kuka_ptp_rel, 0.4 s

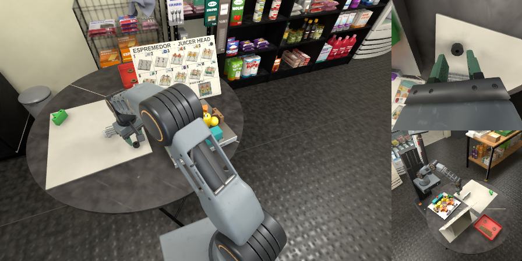R joints -23 43 80 0 57 -7, 558 210 66, 0 0 -100, -50 87 0, 40. Torso joints 379. Base. Head -20 49. Camera 13 140 665, 62 -23 -75, -34 -94 0

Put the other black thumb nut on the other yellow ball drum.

PTP_REL {A1 -0.07, A2 1.25, A3 0.37, A4 -0.14, A5 -1.50, A6 -2.03}
